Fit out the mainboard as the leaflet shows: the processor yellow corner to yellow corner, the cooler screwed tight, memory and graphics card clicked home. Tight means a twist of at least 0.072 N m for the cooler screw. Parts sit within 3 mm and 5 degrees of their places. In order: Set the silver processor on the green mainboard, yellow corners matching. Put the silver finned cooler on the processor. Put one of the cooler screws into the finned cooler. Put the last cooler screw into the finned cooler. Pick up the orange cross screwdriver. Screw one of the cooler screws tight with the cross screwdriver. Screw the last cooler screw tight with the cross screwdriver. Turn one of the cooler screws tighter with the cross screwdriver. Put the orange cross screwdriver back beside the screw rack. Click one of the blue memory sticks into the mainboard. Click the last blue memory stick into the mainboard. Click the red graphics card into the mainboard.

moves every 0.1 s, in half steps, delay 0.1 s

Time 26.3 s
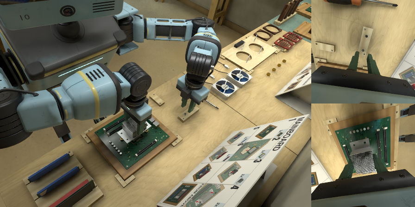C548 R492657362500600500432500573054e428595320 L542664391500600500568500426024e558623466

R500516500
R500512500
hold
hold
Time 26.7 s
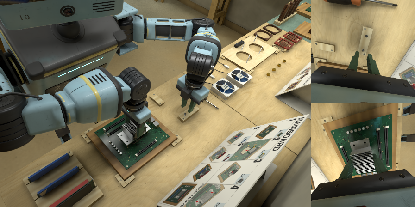C548 R492661362500600500433500574054e429597319 L542664391500600500568500426024e558623466

hold
R500500500
hold
R502500499
R502502499
R502504499
R502504499503500501500
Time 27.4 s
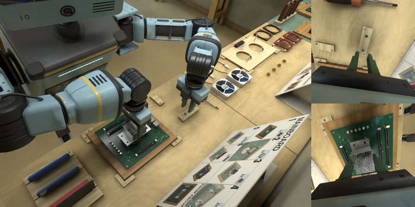C548 R492662362500600500433500574054e429598319 L542664391500600500568500426024e558623466

R502504499
R502504499500502500500
R500506500
R500508500e499496503
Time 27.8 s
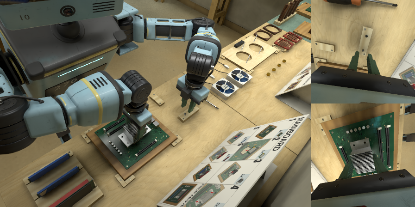C548 R492663362500600501433499574054e429599319 L542664391500600500568500426024e558623466

R500510500
R500512500
hold
R500512500
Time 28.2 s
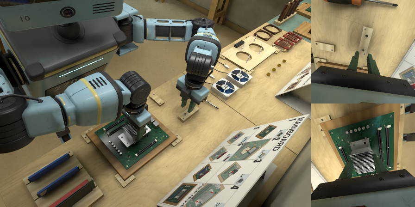C548 R492664362500600501433499574054e429598319 L542664391500600500568500426024e558623466

hold
R503506501
hold
hold
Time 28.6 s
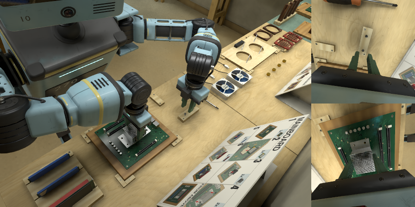C548 R492665362499600500433499574054e429599319 L542664391500600500568500426024e558623466

R503502501
hold
hold
R501504502
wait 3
R501504502502500499515
R501504502502500499512
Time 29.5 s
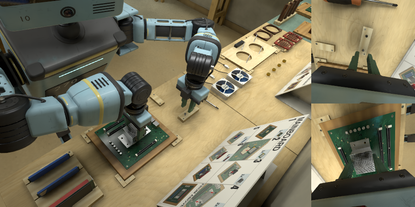C548 R492665362499600500433500574054e430599320 L542664391500600500568500426024e558623466

R501502502
hold
hold
hold
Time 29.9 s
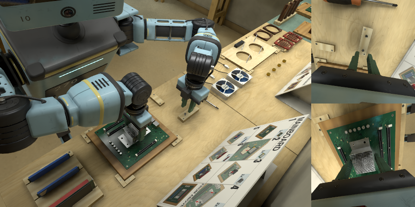C548 R492666362499600500433499574066e430599319 L542664391500600500568500426024e558623466

R500492500
R499482498500500500505
R497466499500500500503
R497454499500498500500
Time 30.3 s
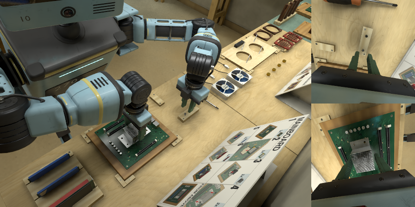C548 R492664362500600500433499574066e429598319 L542664391500600500568500426024e558623466

R494450494500494500500
R489454491500490500500
R482464483500482500500
R474474479500474500500
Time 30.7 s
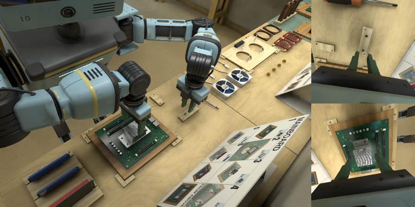C548 R491654361500600501430500571069e426594319 L542664391500600500568500426024e558623466

R467480476500468500504
R465482476500466500500
R463484474500464500500e461496478
R463488474500464500497
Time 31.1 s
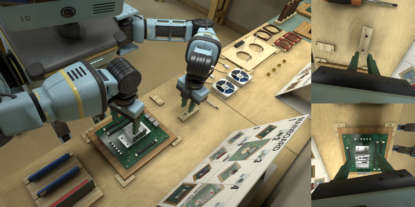C548 R484649356500600501416500554073e419594315 L542664391500600500568500426024e558623466

R466492474500466500500
R468496478498466501500
R475496481498464501500
R477498484500464500500
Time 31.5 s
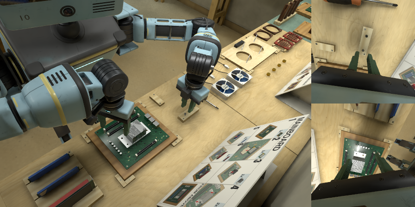C548 R477647351500600500405500530070e411594310 L542664391500600500568500426024e558623466

R477500484500466500500
R479500483500466500500
R478500481501466502500
R477498479501466502500e473506489
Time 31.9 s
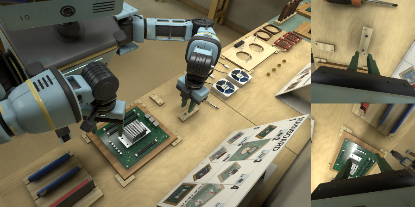C548 R472646347501600500400501504070e406597307 L542664391500600500568500426024e558623466

R478498481500464500500
R478498481500464500500
R479500483500466500500
R478500481500466500500
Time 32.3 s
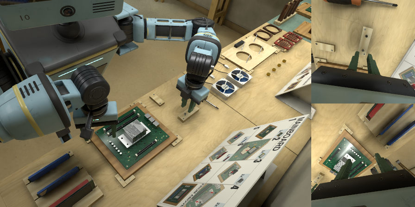C548 R467646343500600501403500478070e401599305 L542664391500600500568500426024e558623466

R476500482498466501500
R476500482498466501500
R476502482500466500500
R477502484500466500500e472508494
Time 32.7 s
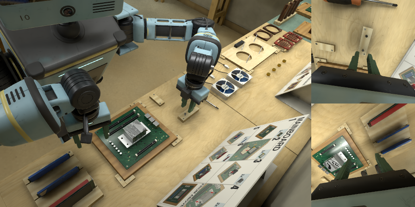C548 R462646339500600500411500454070e395602302 L542664391500600500568500426024e558623466

R480500484500470500500
R485498488500476500500
R491498494500484500500
R496502498
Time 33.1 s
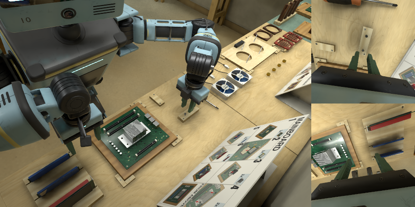C548 R458646336500600500424500435070e390604301 L542664391500600500568500426024e558624466

R499502498
hold
hold
hold
L498502501500500500503
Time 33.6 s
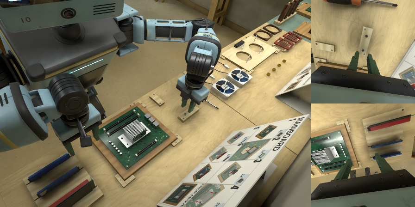C548 R458646336500600500426500433070e390604301 L542664391500600500568500426024e558624466

L498506501500500500497
L500516500
L501526502501500502496
L501530502
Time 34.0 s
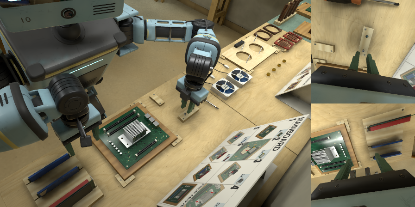C548 R458646336500600500426500433070e390604301 L542666391499600500568501426018e558624466

R500500500500498500500 L503528501
L502522499
L500516500
L498512501
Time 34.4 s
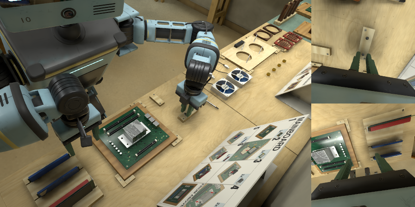C548 R458646336500600500426500432070e390604301 L542672391499600501568501426018e558627466

L498512501
L500508500
hold
L501500502
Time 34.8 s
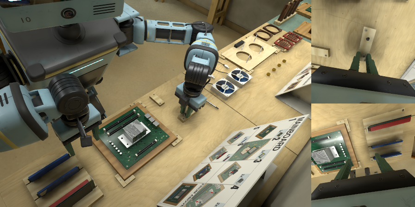C548 R458646336500600500426500432070e390604301 L542674391499600501568501426018e558628467

hold
L500500500
hold
L500500500500500500496
L500502500
hold
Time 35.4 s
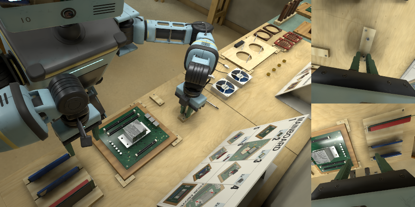C548 R458646336500600500426500432070e390604301 L542674392499600500568501426017e558628467

L499502498
L499500498500500500495
L500500500
L500500500500500500497
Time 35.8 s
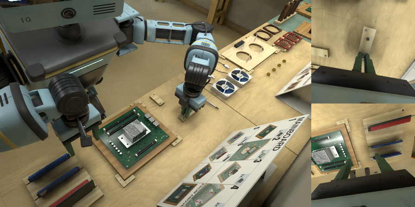C548 R458646336500600500426500432070e390604301 L542674391499600500568501426009e558628467

hold
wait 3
L500498500
L500492500
L500484500
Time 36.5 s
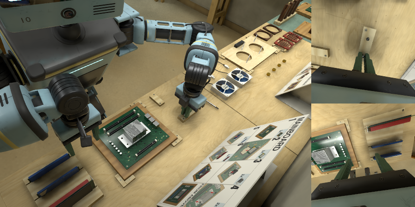C548 R458646336500600500426500432070e390604301 L542674391499600501568501426008e558628467

L499480498
L499478498
L494472499
L491464497
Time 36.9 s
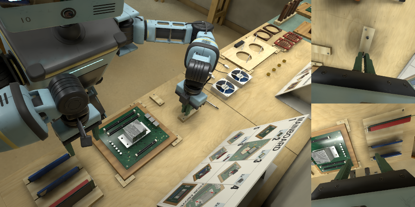C548 R458646336500600500426500432070e390604301 L542670391499600500568501426008e558627466

L482452491
L476442485e498468472
L463450477
L452466467
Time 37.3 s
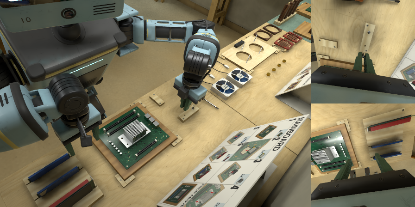C548 R458646336500600500426500432070e390605301 L538660389499600500568501426008e558622463

L439482459
L432492456
L428494457
L428494457e482484433
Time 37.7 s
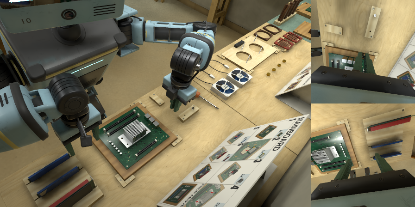C548 R458646336500600500426500432070e390605301 L526655381499600501568501426008e556619450

Re500496500 L427498455
L429504454e476490432
L440514460
L457512468
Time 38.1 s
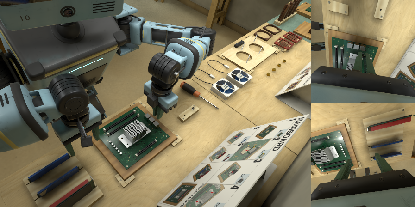C548 R458647336500600500426500432070e390604301 L510655372499600501568501426008e552617435

L473524482
L488524489
L497524495
L499522498
